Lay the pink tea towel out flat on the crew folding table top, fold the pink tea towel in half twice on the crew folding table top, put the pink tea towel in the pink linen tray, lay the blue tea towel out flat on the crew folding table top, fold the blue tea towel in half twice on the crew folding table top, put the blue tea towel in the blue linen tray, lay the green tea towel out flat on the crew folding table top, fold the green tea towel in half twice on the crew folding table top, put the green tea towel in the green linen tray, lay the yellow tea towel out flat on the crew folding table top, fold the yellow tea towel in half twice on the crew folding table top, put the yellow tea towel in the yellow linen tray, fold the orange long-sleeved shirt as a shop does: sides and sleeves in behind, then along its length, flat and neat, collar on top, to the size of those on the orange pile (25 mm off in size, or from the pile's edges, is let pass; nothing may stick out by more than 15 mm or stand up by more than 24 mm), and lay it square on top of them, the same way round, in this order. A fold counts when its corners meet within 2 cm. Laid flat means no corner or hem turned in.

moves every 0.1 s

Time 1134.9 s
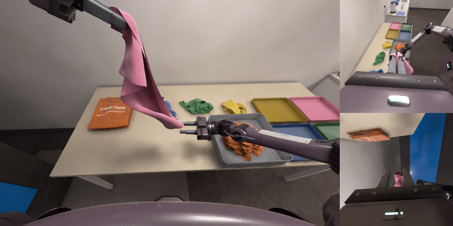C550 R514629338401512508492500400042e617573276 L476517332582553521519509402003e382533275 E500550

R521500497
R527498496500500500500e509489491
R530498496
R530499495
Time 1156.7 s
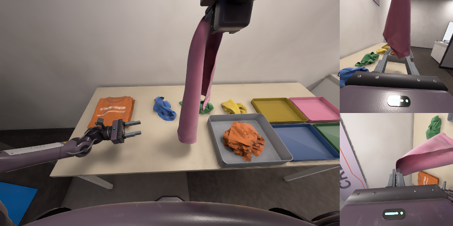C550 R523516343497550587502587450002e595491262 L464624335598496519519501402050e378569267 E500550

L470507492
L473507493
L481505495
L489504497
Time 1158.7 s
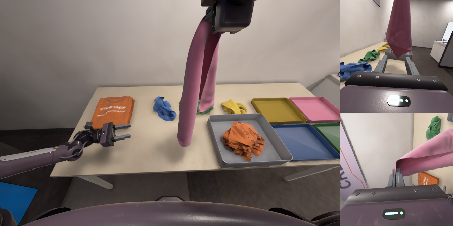C550 R524516343497550587502587450002e596491262 L452627332598496519519501402050e377570263 E500550

hold
hold
hold
hold
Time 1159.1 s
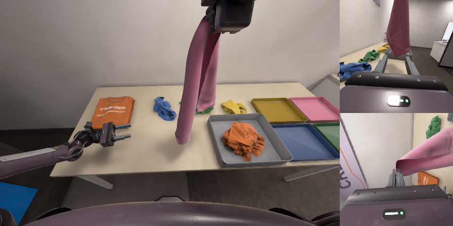C550 R524516343497550587502587450002e596491262 L452627332598496519519501402050e377570263 E500550

hold
hold
hold
hold
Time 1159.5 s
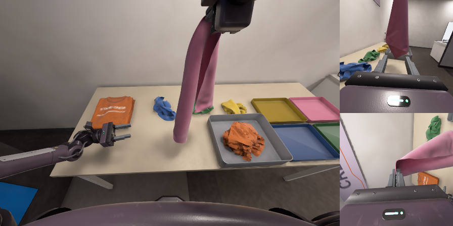C550 R524516343497550587502587450002e596491262 L452627332598496519519501402050e377570263 E500550

hold
hold
hold
hold
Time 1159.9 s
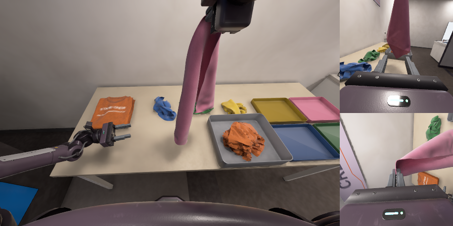C550 R524516343497550587502587450002e596491262 L452627332598496519519501402050e377570263 E500550

hold
hold
hold
hold
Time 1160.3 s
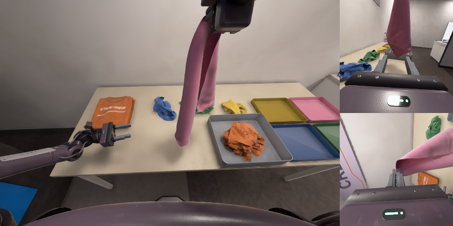C550 R524516343497550587502587450002e596491262 L452627332598496519519501402050e377570263 E500550

hold
hold
hold
hold
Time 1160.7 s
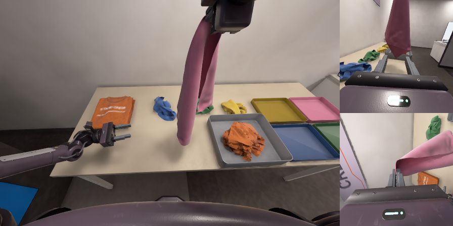C550 R524516343497550587502587450002e596491262 L452627332598496519519501402050e377570263 E500550

hold
hold
hold
hold
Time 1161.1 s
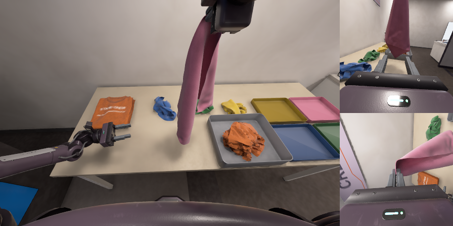C550 R524516343497550587502587450002e596491262 L452627332598496519519501402050e377570263 E500550

hold
hold
hold
hold
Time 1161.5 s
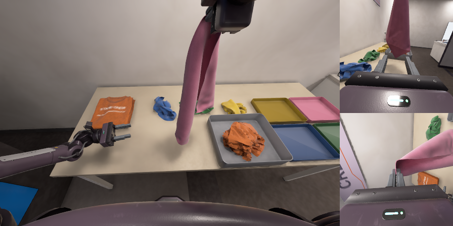C550 R524516343497550587502587450002e596491262 L452627332598496519519501402050e377570263 E500550

hold
hold
hold
hold
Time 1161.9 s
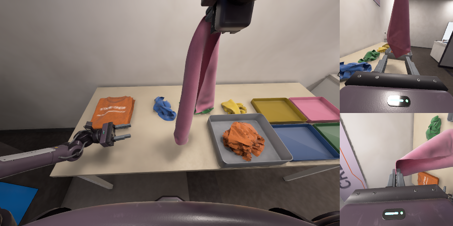C550 R524516343497550587502587450002e596491262 L452627332598496519519501402050e377570263 E500550

hold
hold
hold
hold
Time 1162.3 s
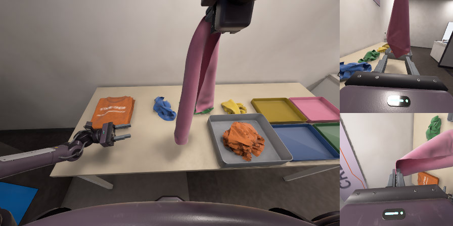C550 R524516343497550587502587450002e596491262 L452627332598496519519501402050e377570263 E500550

hold
hold
hold
hold
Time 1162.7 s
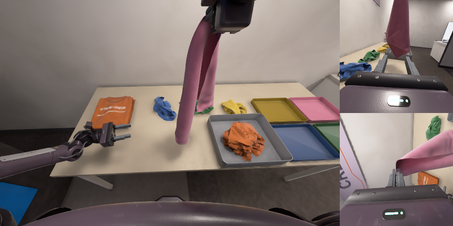C550 R524516343497550587502587450002e596491262 L452627332598496519519501402050e377570263 E500550

hold
hold
hold
hold
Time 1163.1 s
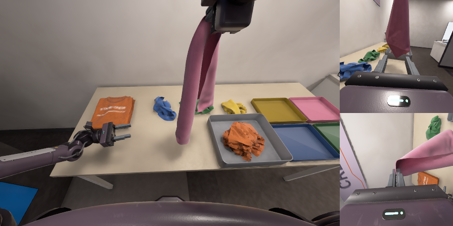C550 R524516343497550587502587450002e596491262 L452627332598496519519501402050e377570263 E500550

hold
hold
hold
hold
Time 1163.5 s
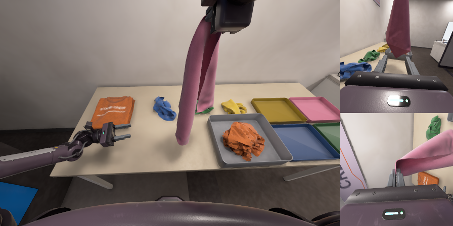C550 R524516343497550587502587450002e596491262 L452627332598496519519501402050e377570263 E500550

hold
hold
hold
hold
R502500498500498500500
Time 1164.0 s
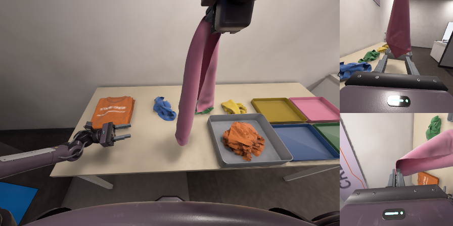C550 R524516343497550587502587450002e596491262 L452627332598496519519501402050e377570263 E500550

R502501498500496500500e506502495
R502501497500492500500e513506494
R502500497500488500500e520513496
R503500497500486500500
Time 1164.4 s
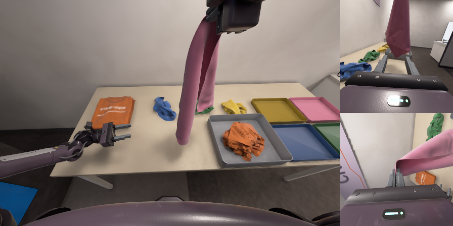C550 R524516342487550586508587451002e602495260 L452627332598495519519501402050e377570263 E500550

R503501497500486500500
R503501496501485501500
R502501496501485500500
R501501495500485500500
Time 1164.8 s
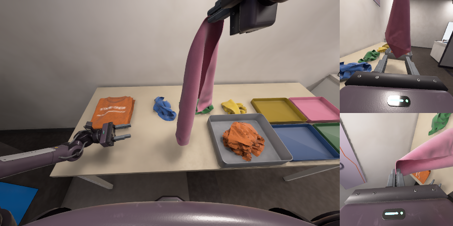C550 R524516341469550581519587454002e612504259 L452627332598496519519501402050e377570263 E500550

R501500495500485500500
R502500495500485500500
R502500495500485500500
R502501496500485500500
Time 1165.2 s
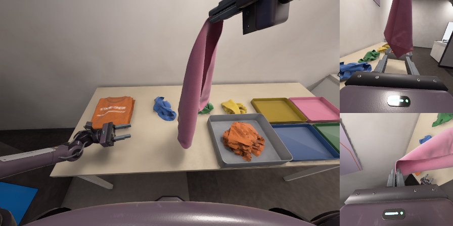C550 R524516340451550572529587459002e619513258 L452627332598496519519501402050e377570263 E500550

R501501496500485500500
R500501496500485500500
R499501496500485501500
R498501496500485501500
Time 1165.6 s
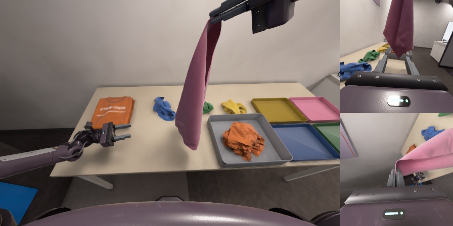C550 R524516339436550559537587466002e622519258 L452627332598496519519501402050e377570263 E500550

R498500497500485500500
R497501497500485500500
R497501496500485500500
R497500496501485500500
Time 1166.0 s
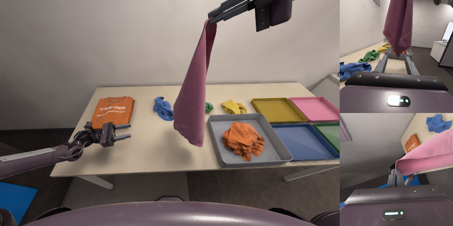C550 R523516338425550542544587475002e622522260 L452627332598496519519501402050e377570263 E500550

R498500496501485500500
R498501496500485500500
R498501497500485500500
R499501497500486500500
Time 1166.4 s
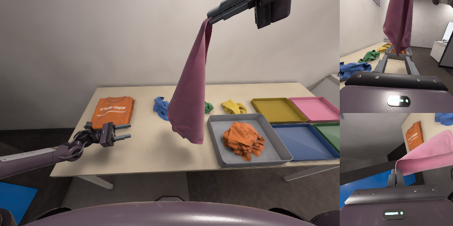C550 R522516337417550524548587486002e621521264 L452627332598496519519501402050e376570263 E500550

R499501497500487500500
R499501497500491500500
R499501497500495500500
hold
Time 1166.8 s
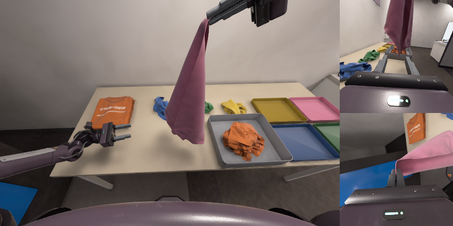C550 R521516336414550513550587493002e619520266 L452627332598496519519501402050e377570263 E500550

R501500498500499500500
hold
R501501498
hold
hold
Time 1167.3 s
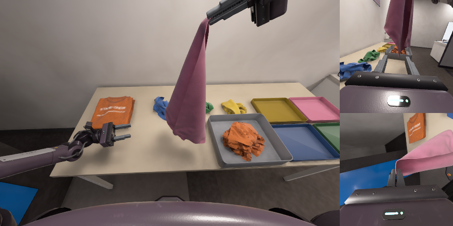C550 R521516336414550511550587493002e619520266 L452627332598496519519501402050e377570263 E500550

hold
hold
hold
hold
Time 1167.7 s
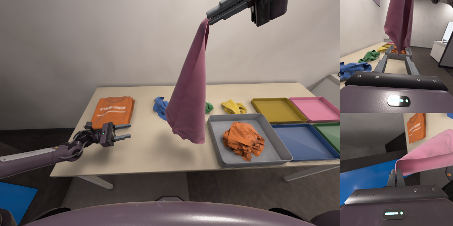C550 R521516336414550512550587493002e619520266 L452627332598496519519501402050e377570263 E500550

hold
hold
hold
hold
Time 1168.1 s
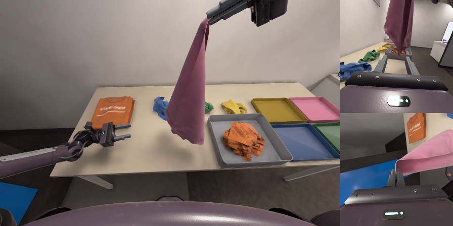C550 R521516336414550512550587493002e619520266 L452627332598496519519501402050e377570263 E500550

hold
hold
hold
hold
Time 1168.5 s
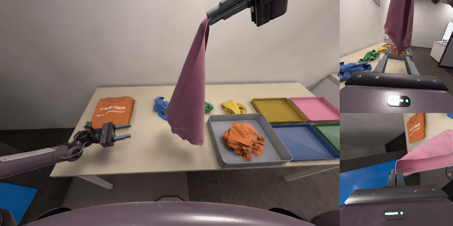C550 R521516336414550512550587493002e619520266 L452627332598496519519501402050e377570263 E500550

hold
L505501499500501498500
L511502500500502496503
L521503500500505493500
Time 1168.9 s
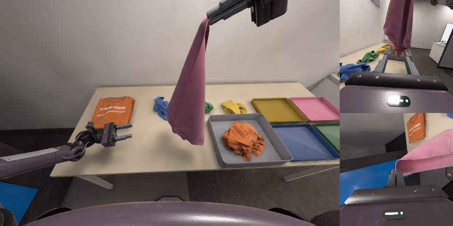C550 R521516336414550512550586493002e619520267 L454627332598493518518500402050e378572264 E500550

L530504500500507490496
L536505500500508489500
L538505501500508488491
L538504500500508487500
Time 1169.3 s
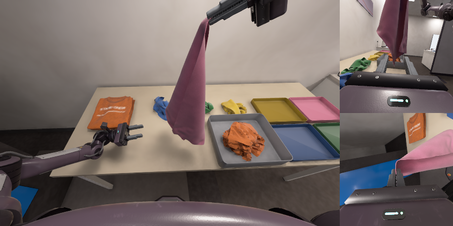C550 R521516336414550512550586493002e619520266 L468629333597477506506498400044e388588270 E500550

L538503499500508488500
L537503501501509488500e545538510
L536503502501509488497e551537508
L535504501500508488507
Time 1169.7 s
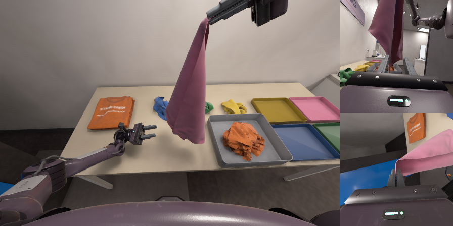C550 R521516336414550512550586493002e619520266 L484630334591459493492499400041e407605273 E500550

L531503501499507489500
L522503500500505492500
L512502500500503496500
L504501500500501498500
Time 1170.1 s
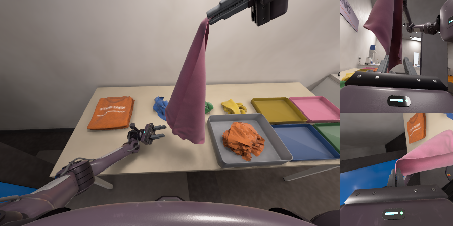C550 R521516336414550512550587493002e618520266 L494631334584448486484500401041e422612275 E500550

hold
L499501499
hold
hold
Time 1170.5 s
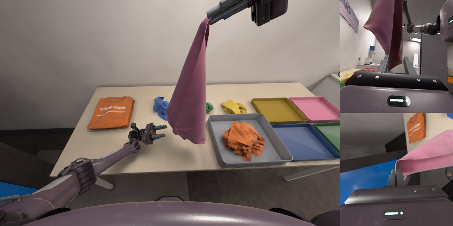C550 R521516336414550512550587493002e619520266 L494631334584447486484500401041e423612275 E500550

hold
hold
hold
L498501499
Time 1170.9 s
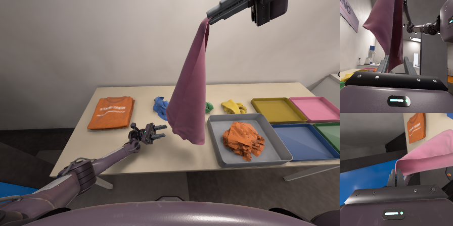C550 R521516336414550512550587493002e619520266 L494631334584447486484500401041e423612275 E500550

hold
hold
hold
L501500498500500500503
L504498497
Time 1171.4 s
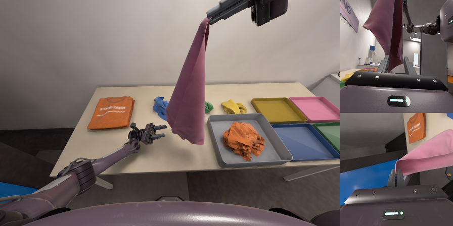C550 R521516336414550512550587493002e619520266 L494631334584447486484500401041e423612275 E500550

L507496496
L510494495500500500497
L513493494
L514492494
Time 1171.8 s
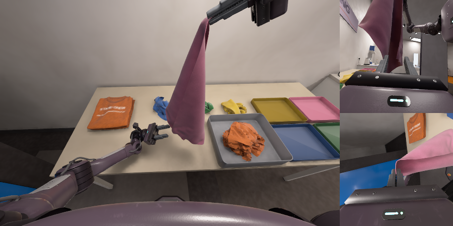C550 R521516336414550512550587493002e619520266 L499628333584447486484500401044e421611275 E500550

L514492494
L513492494
L512492495
L511493495
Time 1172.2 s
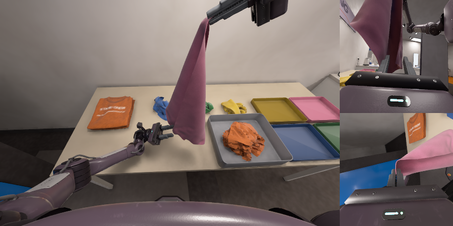C550 R521516336414550512550587493002e619520266 L505625331584447486484500401038e420609277 E500550

L508495496
L504498497501500500503
hold
L500500499
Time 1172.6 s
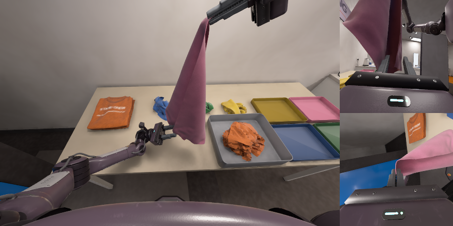C550 R521516336414550512550587493002e619520266 L508623330584447486484500401038e419608278 E500550

hold
L499501499500500500503
L499501499500500500495
hold
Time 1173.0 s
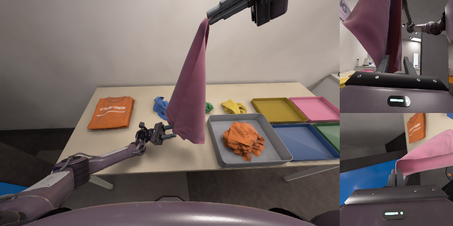C550 R521516336414550512550587493002e619520266 L508623330584447486484500401037e419608278 E500550

hold
L499500499500500500496
hold
L500501498500500500493
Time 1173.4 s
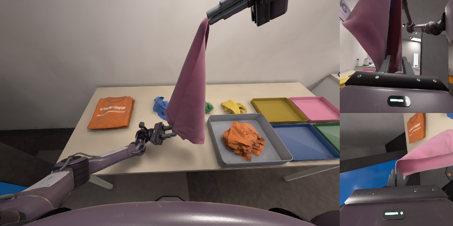C550 R521516336414550512550587493002e619520266 L508623330584448486484500401032e419608278 E500550

hold
L500500498500500500493
L500499498
L500499499500500500493
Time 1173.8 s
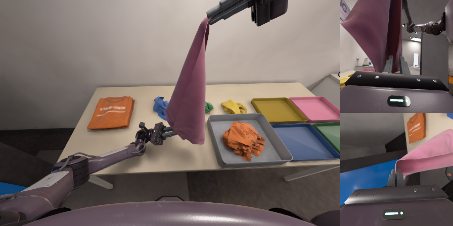C550 R521516336414550512550587493002e619520266 L508623329584448486484500401018e419608278 E500550

L501500498
L501500498500500500496
L501500498
L500500498
